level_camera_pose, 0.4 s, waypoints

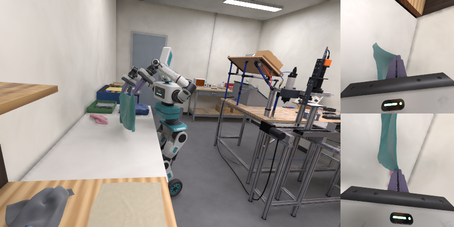R -419 322 1568, -35 84 -41, -77 -51 -38, 3. L -236 232 1229, -52 80 -29, -66 -59 -46, 3. Base. Camera 1455, 3 29 96, 100 -9 0
R395580642465584459423449462003 L441558557448580471434441454003 B500500500

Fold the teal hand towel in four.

R386567649456585471427447456000 L439564561454584472428446456000
